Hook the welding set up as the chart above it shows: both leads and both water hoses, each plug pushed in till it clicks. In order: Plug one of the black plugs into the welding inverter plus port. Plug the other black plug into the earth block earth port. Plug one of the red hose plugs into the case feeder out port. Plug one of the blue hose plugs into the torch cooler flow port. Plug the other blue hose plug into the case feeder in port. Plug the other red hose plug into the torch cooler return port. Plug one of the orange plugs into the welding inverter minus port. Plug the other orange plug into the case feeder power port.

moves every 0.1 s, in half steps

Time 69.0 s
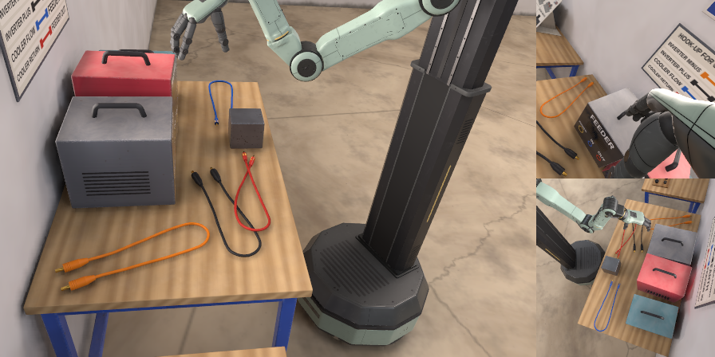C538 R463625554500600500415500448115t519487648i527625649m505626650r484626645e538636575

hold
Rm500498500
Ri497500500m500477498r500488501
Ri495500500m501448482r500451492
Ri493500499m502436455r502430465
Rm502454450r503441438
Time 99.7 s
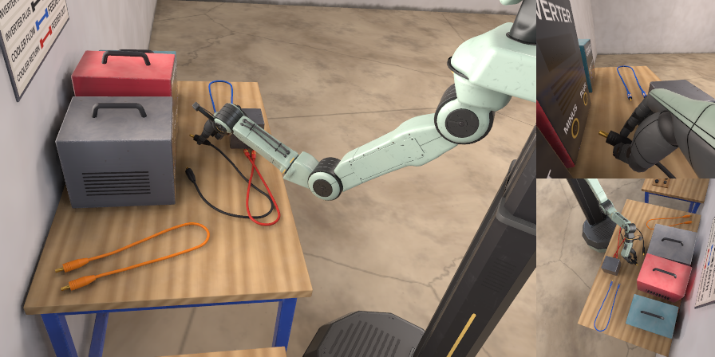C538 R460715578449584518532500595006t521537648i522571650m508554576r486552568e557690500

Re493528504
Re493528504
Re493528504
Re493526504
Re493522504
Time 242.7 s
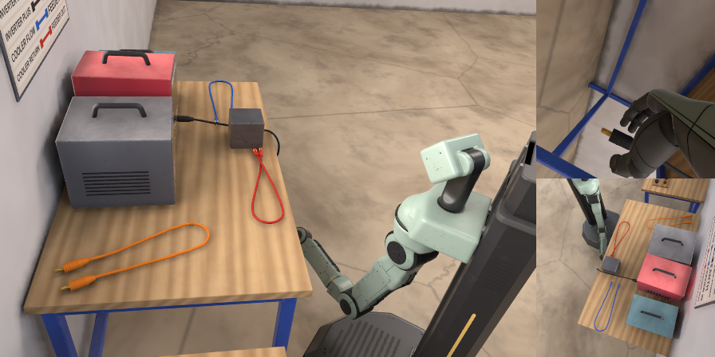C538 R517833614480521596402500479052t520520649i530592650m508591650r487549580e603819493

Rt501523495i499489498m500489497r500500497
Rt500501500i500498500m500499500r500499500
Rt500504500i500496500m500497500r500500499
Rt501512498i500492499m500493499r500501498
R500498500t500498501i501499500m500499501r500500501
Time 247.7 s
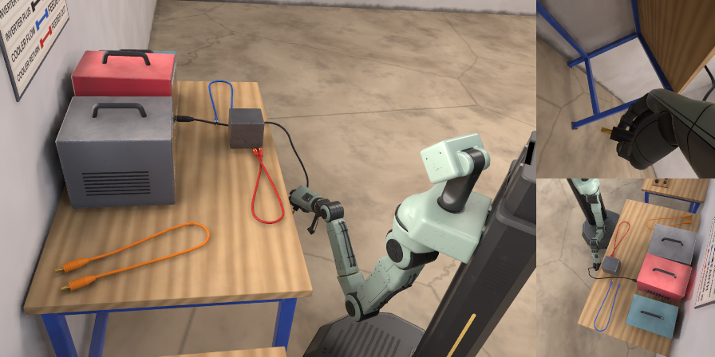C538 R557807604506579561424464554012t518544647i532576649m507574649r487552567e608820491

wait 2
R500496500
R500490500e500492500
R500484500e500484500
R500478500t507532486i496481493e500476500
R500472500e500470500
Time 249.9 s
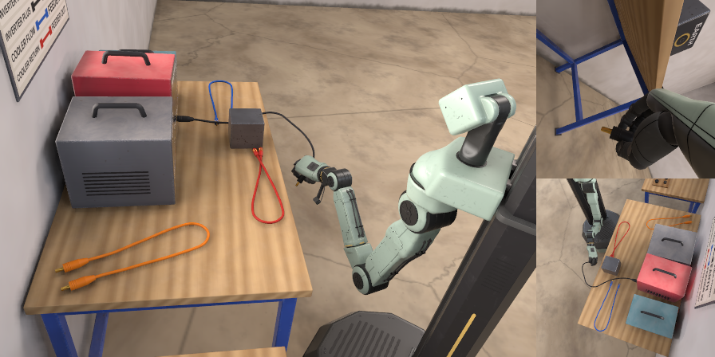C538 R557770604506579561424464554012t519543647i531576649m507574649r487552567e607783492

R500460500e502460499
R500458500e500460500
R500458500e500460500
R500460500e502460499
R500462500e502460496
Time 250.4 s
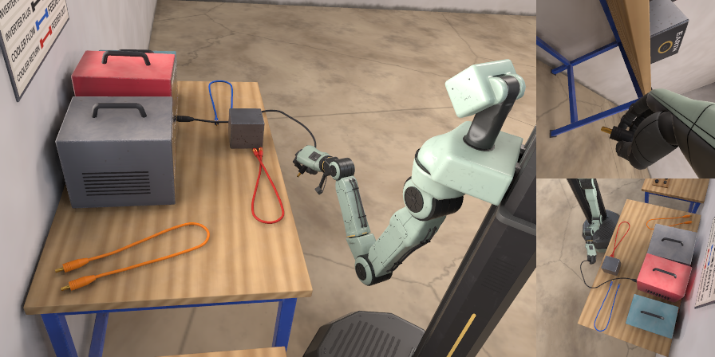C538 R557757604506579561424464554012t519543647i531576649m507574649r487552567e607772492

R500460500e502460499
R500460500e500460500
R500458500e500460500
R502458499e502460499
R502458499e500460500
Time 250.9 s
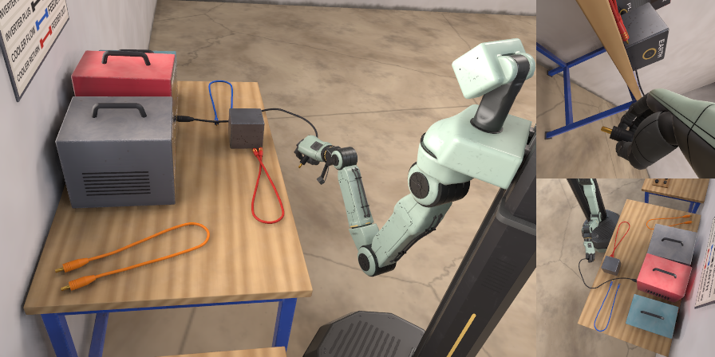C538 R557746604506579561424464554012t519543647i531576649m507574649r487552567e607760492

R500460500e502462499
R500460500e500460500
R500460500e500460500
R500460500e500460500
R500460500e502460499
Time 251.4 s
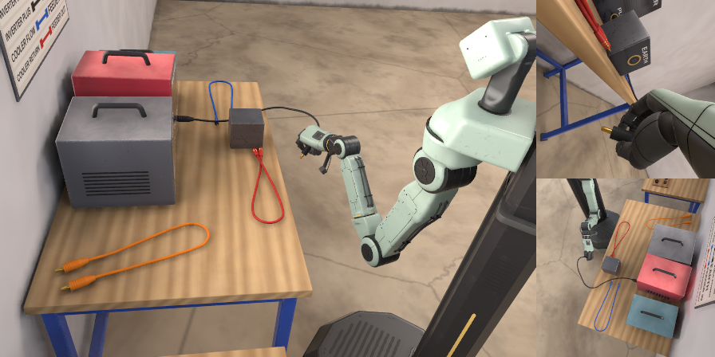C538 R557736604506579561424464554012t519543647i531576649m507574649r487552567e607749492

R499458498e502460499
R499458498e500460500
R500460500e502460499
R500460500e502460499
R502460499i496480492m500483491e502460499
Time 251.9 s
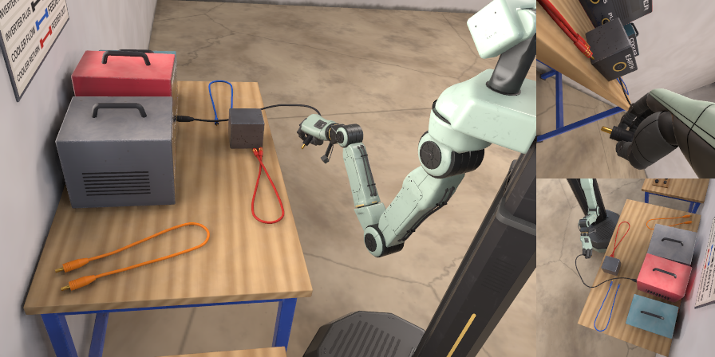C538 R557723604506579561424464554012t519543647i531576649m507574649r487552567e607738492

R502458499e500460500
R500460500e502460499
R500466500t502523488i499489496m500490496e502460496
R500476500t502519491i500489497m500495500e503464492
R500500500e502498499
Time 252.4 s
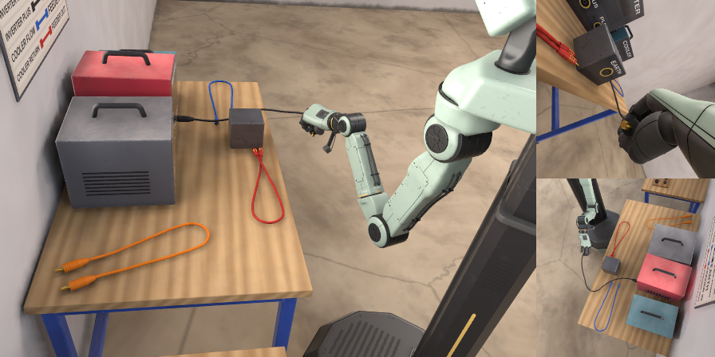C538 R557714604506579561424464554000t522558643i529569647m508561644r487552567e608727491

Rt502521490i499486496m499493498
Rt502522488i498485494m499492496
Rt502523488i497484494m499491496
Rt502523488
hold
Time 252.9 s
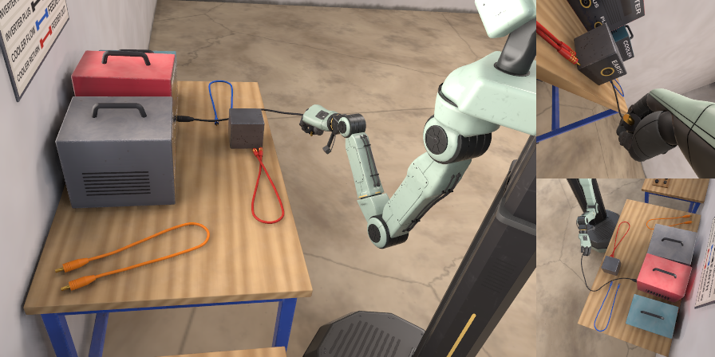C538 R557715604506579561424464554000t522560643i531569648m507558644r487552567e608729492

R500500500t502523487i497482493m500494497
hold
Rt502523487m500493497
Ri496482493
R500500500i496482493
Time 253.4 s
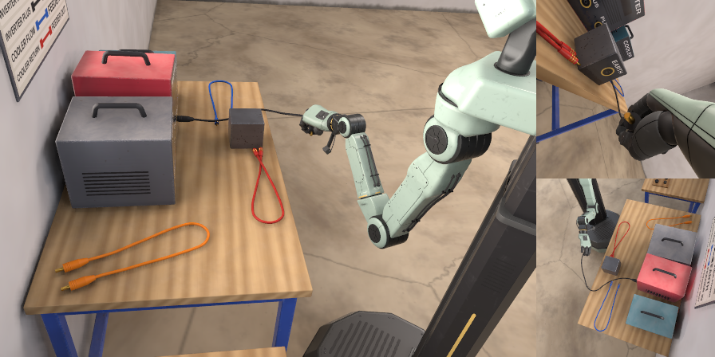C538 R557715604506579561424464554000t522560643i531569649m508557644r487552567e608729492

R500504500t502524487e500510503
R500512500i496481493e498516504
R500518500t502525486m499493496e500522503
R500524500i496481492e500526500
R500530500i496480492e500532500
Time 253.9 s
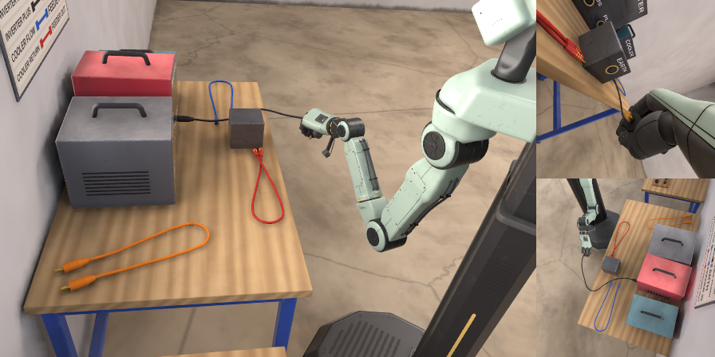C538 R557719604506579561424464554000t522560644i531569650m508556644r487552567e608733492

R500538500e500536500
R500544500e500540497
R500548500m499493496e503542495
R500544500e502540496
R500538500t502526485e500538500
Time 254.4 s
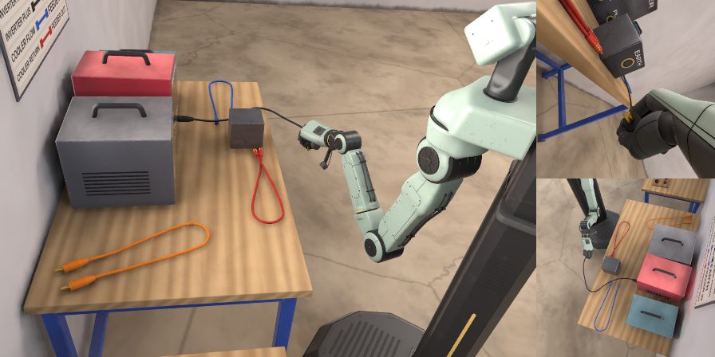C538 R557732604506579561424464554000t523560644i529569650m508556644r487552567e608744491

R500536500e498538501
R500536500i497479491e498540501
R502538499e498540501
R502540499e500540500
R500540500e500540500
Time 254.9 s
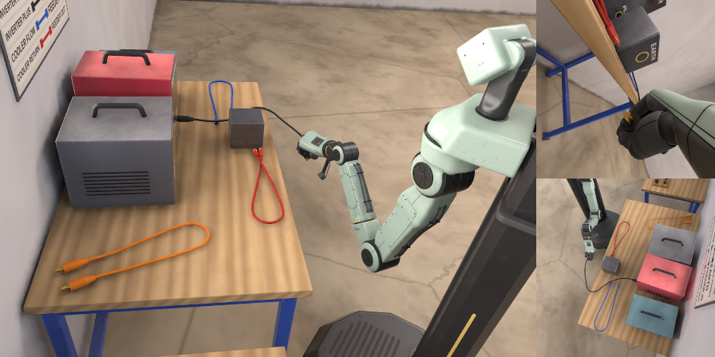C538 R557743604506579561424464554000t523560644i530569650m509556644r487552567e608755491

R500538500e498540501
R500540500e498540501
R500538500e498540501
R500540500e500540500
R500540500e500540500
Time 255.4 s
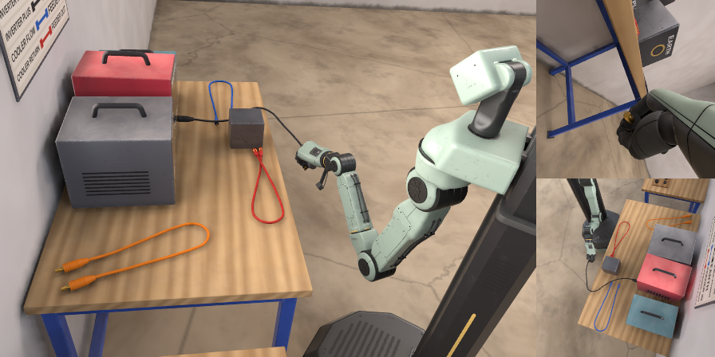C538 R557753604506579561424464554000t523560644i530569650m509556644r487552567e608767491

R500540500e498540501
R500540500e500540500
R500540500e500540500
R500538500e498540501
R500536500e498540501
